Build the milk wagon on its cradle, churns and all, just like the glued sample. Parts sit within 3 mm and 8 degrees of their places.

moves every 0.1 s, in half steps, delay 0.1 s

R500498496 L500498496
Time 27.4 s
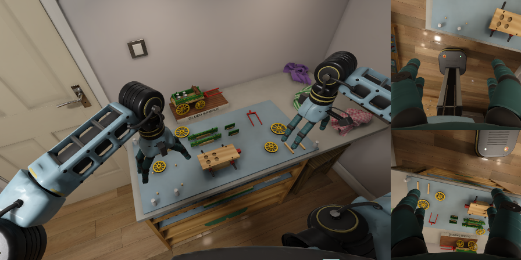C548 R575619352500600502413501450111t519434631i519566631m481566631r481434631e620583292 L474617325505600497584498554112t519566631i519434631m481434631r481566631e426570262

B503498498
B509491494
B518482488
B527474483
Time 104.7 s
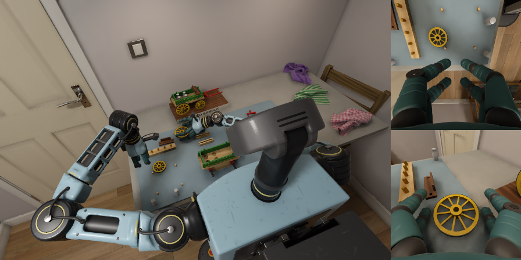C548 R467696433408540507509504600082t519451632i519549632m481550632r481451632e577662383 L433663355497600496532497405015t519515631i519484631m481484631r481516631e408619289

R501498498t500503499i500497499m500497499r500502499
Rt500511500i500485500m500484500r500516500
Rt500527498i500461494m500460494r500540494
Rt500533494i500451486m500448486r500552486
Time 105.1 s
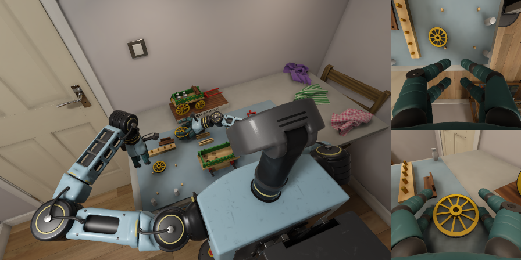C548 R467697433408540507509504600053t519464631i519533632m481547632r481453632e576662383 L433663355497600496532497405015t519515631i519484631m481484631r481516631e408619289

Rt500490499i500514499m500500499r500500499
R503488497t500477502i500531503
R503480497
R503468499
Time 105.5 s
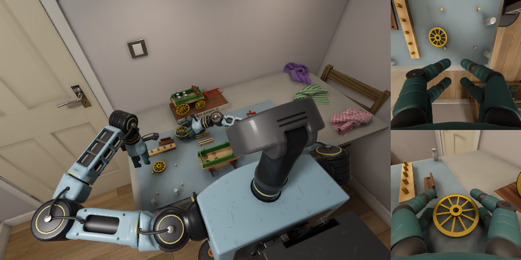C548 R467696433408540507509503600063t519457631i519537631m481548631r481452631e577662383 L433663355497600496532497405015t519515631i519484631m481484631r481516631e408619289

R503464499m500498500r500503500
R501470498m500497500
hold
Rr500503500
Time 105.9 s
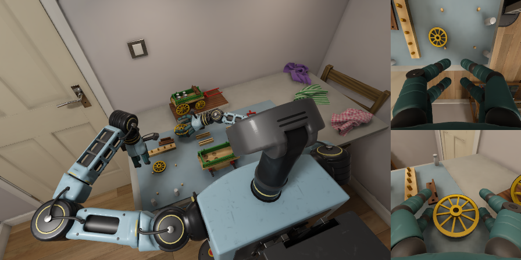C548 R466691433408540507509503600076t519453631i519546631m481548631r481452631e578659385 L433663355497600496532497405015t519515631i519484631m481484631r481516631e408619289

Rm500496500r500504500
hold
R503494497
R504480495499502496500m500496501r500504501
R507464492498508487500m500495501r500505501
R514458477493516470500
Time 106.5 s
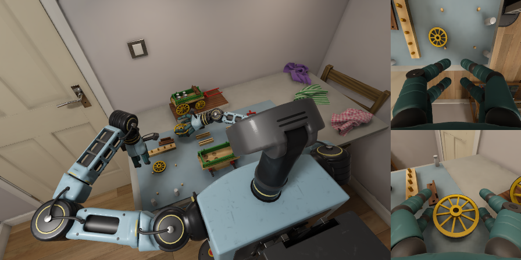C548 R467689433409541507510504599076t519453631i519546631m481548631r481452631e580656387 L433663355497600496532497405015t519515631i519484631m481484631r481516631e408619289

R523460464488524456500
R533470452482534443500e495340532
R540478450474542434500m500494501r500506500
R547484449469548430500
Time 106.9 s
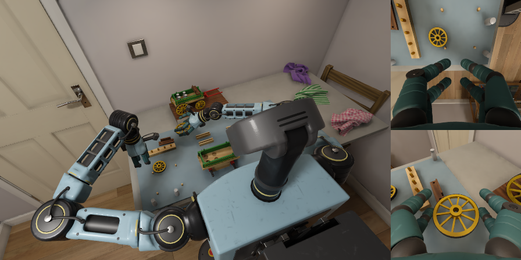C548 R470683426425564515525507596077t519453631i519546631m481548631r481452631e581631393 L433663355496600496532497405015t519515631i519484631m481484631r481516631e408619289

R548488447463550430500
R546492446455550434500
R542494447447548438500m500493500
R540496444444548443500r500506500
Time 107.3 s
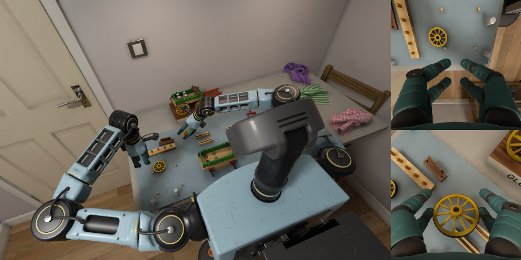C548 R478681418461591515556511582077t519453631i519546631m481548631r481453631e571620391 L433663355496600496532497405015t519515631i519484631m481484631r481516631e408619289

R539498442439548449500
R539502442435548454500m500493500r500507500
R540506444433550460500r500507501
R533516452437546468500m500492500r500508501
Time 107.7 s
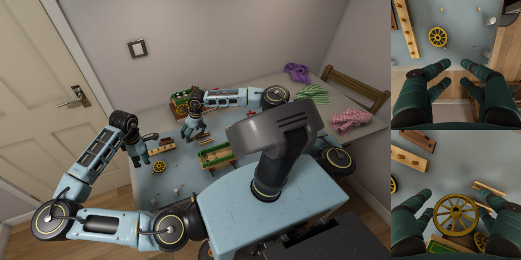C548 R485681409489599487581516556077t519453631i519546631m481547631r481452631e562622388 L433663355496600496532497405015t519515631i519484631m481484631r481516631e408619289

R525528464445538477500
R515538474458528486500
R510542482474516491500
R508538484487508495500
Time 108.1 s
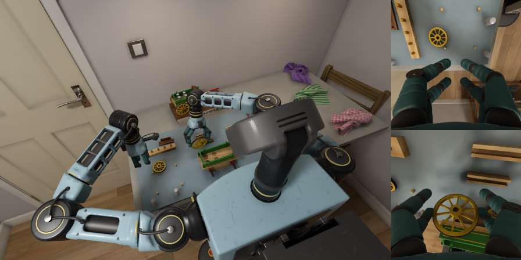C548 R489686403497591460593517531077t519453631i519546631m481547631r481452631e557629386 L433663355496600496532497405015t519515631i519484631m481484631r481516631e408619289

R508528482r500509500
R508516484r500509501
hold
Rm500492501r500510501
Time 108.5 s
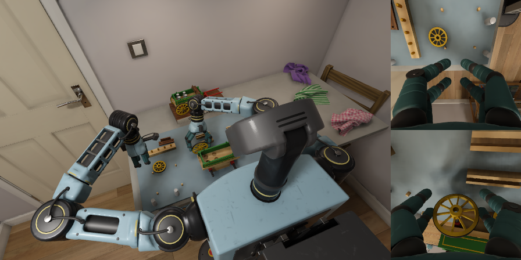C548 R490691401497590456594517529077t519453631i519546631m481547631r481452631e558631387 L433663355497600496532497405015t519515631i519484631m481484631r481516631e408619289

hold
Rr500510500
Rm500490500
R503498497
R504498495
R508500490502500501500
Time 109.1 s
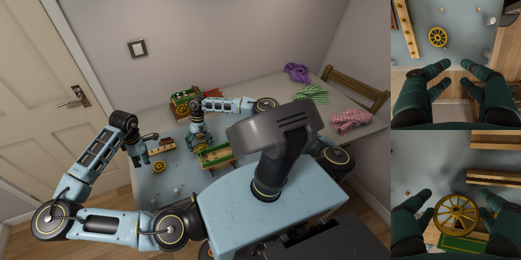C548 R490691400497590456594517529077t519453631i519546631m481548631r481453631e558632387 L433663355497600496532497405015t519515631i519484631m481484631r481516631e408619289

R509500486m500490500
R509500486m500489500
hold
hold
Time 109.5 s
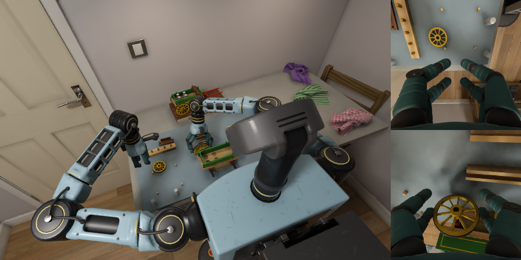C548 R491691399497590457594517529077t519453631i519546631m481548631r481453631e560631388 L433663355497600496532497405015t519515631i519484631m481484631r481516631e408619289

Rr500510500
hold
Rm500489501
R503498491r500511500
R507498481504500501500m500488501
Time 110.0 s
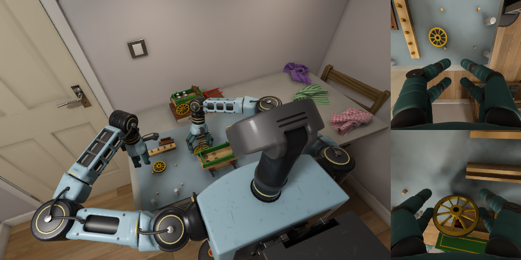C548 R491691398497590457594517529077t519453631i519546631m481548631r481453631e561631388 L433663355497600496532497405015t519515631i519484631m481484631r481516631e408619289

R509496474506502502500
R512496470508502503500
R511496474
R510498478m500487500
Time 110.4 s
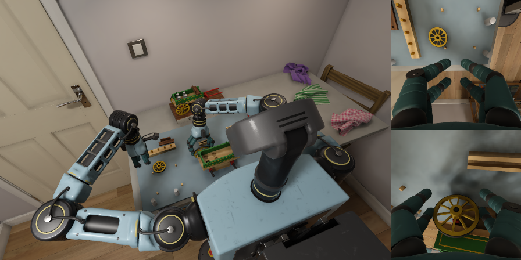C548 R493691394495592461594517529077t519453631i519546631m481548631r481453631e566629390 L433663355497600496532497405015t519515631i519484631m481484631r481516631e408619289

R507498486502500501500
hold
hold
Rm500487500
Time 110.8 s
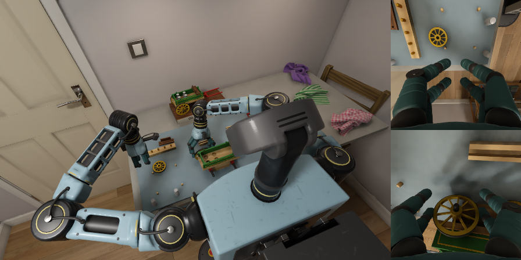C548 R493691392495592461594517529077t519453631i519546631m481548631r481453631e567629391 L433663355497600496532497405015t519515631i519484631m481484631r481516631e408619289

Rm500486500
R503500499r500511500
Rt500497499i500504500m500489500r500508500
Rt500492499i500509500m500496501r500501501
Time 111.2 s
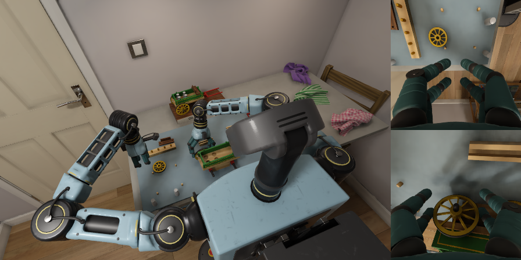C548 R493691392495592461594517529077t519453631i519546631m481547631r481453631e567629391 L433663355497600496532497405015t519515631i519484631m481484631r481516631e408619289

Rt500493500m500497502r500500502
Rm500499501r500499501
Rm500500501r500498501
Rm500501500r500498500
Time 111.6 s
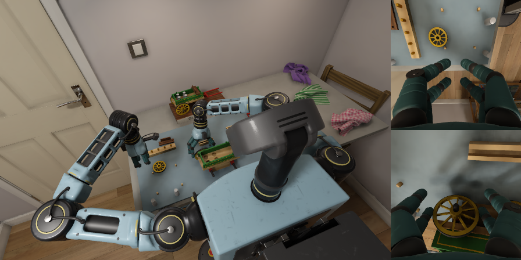C548 R493691392495592461594517529093t519445631i519555631m481549632r481450632e567629391 L433663355497600496532497405015t519515631i519484631m481484631r481516631e408619289

Rm500502500r500496500
R503498499m500503500r500496499
R504496501m500504499r500496499
R502490507m500504499
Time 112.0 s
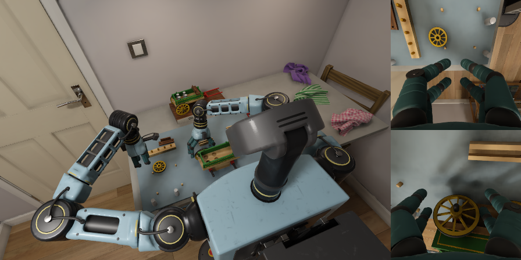C548 R493691392495592461594517529093t519445631i519555631m481551632r481446632e567629391 L433663355497600496532497405015t519515631i519484631m481484631r481516631e408619289

R499482516m500504499
R493464525
R489446532
R490438530
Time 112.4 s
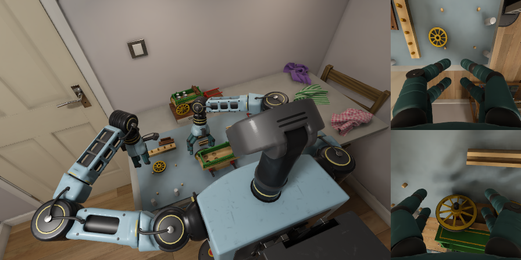C548 R492686396495592461594517529093t519445631i519555631m481555631r481445631e565627390 L433663355496600496532497405015t519515631i519484631m481484631r481516631e408619289

R492444525
R497460516
hold
R502492501
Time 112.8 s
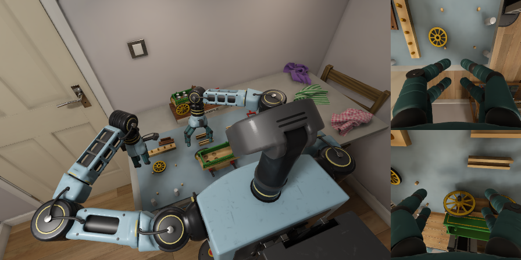C548 R491678400495592461594517529093t519445631i519555631m481555631r481445631e562624389 L433663355497600496532497405015t519515631i519484631m481484631r481516631e408619289

hold
hold
R520500511500504500500t500502500i500497500m500498500r500502500
R540502524500512500500t500512500i500488500m500488500r500512500e534490512
R563506543504536499500i500488500e573488521
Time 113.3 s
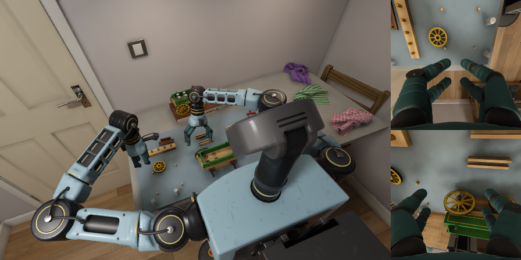C548 R492678401495592461595517528090t519447631i519553631m481554631r481446631e565624390 L433663355497600496532497405015t519515631i519484631m481484631r481516631e408619289

R577508552507560498500t500503500i500499500m500499500r500501500
R583508554510580497500t500509500i500484500m500485500r500515500
R582506551508590496500t500503500i500496500m500496500r500504500
R576504549508594494500t500513499i500480498m500480498r500519498
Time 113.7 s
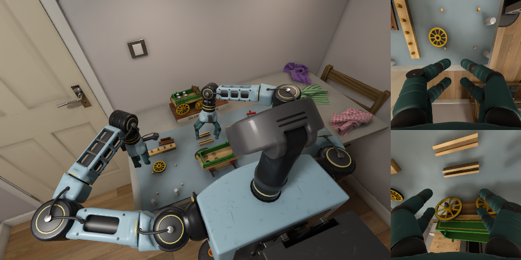C548 R504679409483594470599515493065t519459631i519540632m481541632r481459632e584621393 L433663355497600496532497405015t519515631i519484631m481484631r481516631e408619289

R572506548507596492500t500499500i500503500m500502500r500498500
R570506549505598491500i500505500m500504500
R570508549503598491500m500508500r500492500
R568508549503598491500e546474488
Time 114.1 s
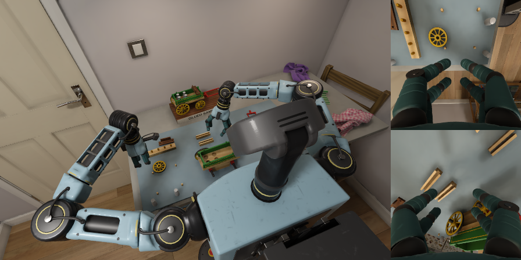C548 R515681416475595484583513446060t519461631i519537631m481538631r481462632e595618392 L433663355497600496532497405015t519515631i519484631m481484631r481516631e408619289

R568508547502598488500
R568506547500598487500
R570506549498598487500
R570506549498596489500
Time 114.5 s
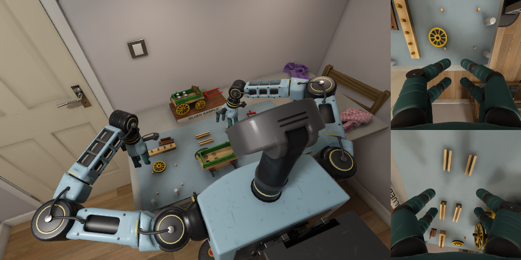C548 R527682426477597502532510406066t519459631i519541631m481541631r481458631e604614390 L433663355497600496532497405015t519515631i519484631m481484631r481516631e408619289

R570506549498596489500
R568506547495598490500
R570508549493598489500
R568508549492598491500
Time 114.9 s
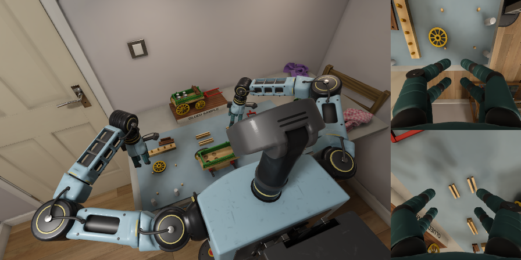C548 R539683435487599510474506404066t519459631i519541631m481541631r481458631e606613389 L433663355496600496532497405015t519515631i519484631m481484631r481516631e408619289

R567508551492598493500
R570508549489598494500e486502504
R572508550489596496500
R575508553490596499500
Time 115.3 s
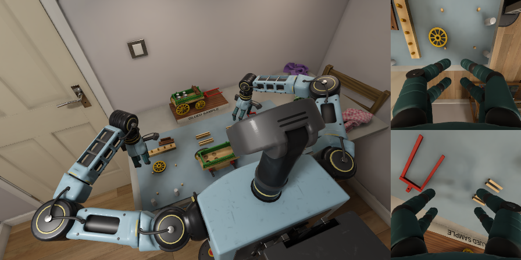C548 R550685445497600508425503434066t519459631i519541631m481541631r481458631e605613390 L433663355496600496532497405015t519515631i519484631m481484631r481516631e408619289

R576514556492590499500
R573522553494570500500
R562530547496546499500
R543534530498522499500
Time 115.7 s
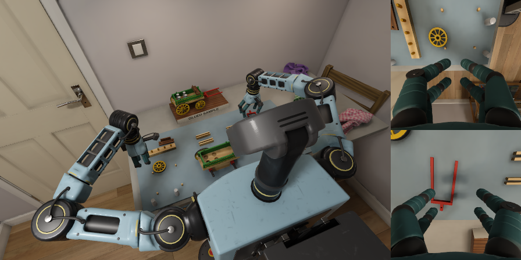C548 R563688455500600503402501478066t519459631i519541631m481541631r481458631e602618391 L433663355496600496532497405015t519515631i519484631m481484631r481516631e408619289

R525534515
R509524503
hold
R501502498
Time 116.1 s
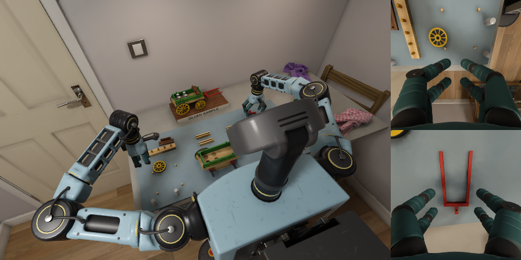C548 R567693458500600502401501485066t519459631i519541631m481541631r481458631e601621392 L433663355496600496532497405015t519515631i519484631m481484631r481516631e408619289

hold
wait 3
R499498496
hold
hold
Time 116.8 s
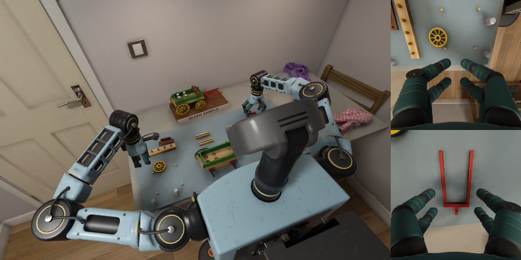C548 R567693458501600502401501484066t519459631i519541631m481541631r481458631e601621392 L433663355496600496532497405015t519515631i519484631m481484631r481516631e408619289

hold
R500510500
R499522502
R499526502
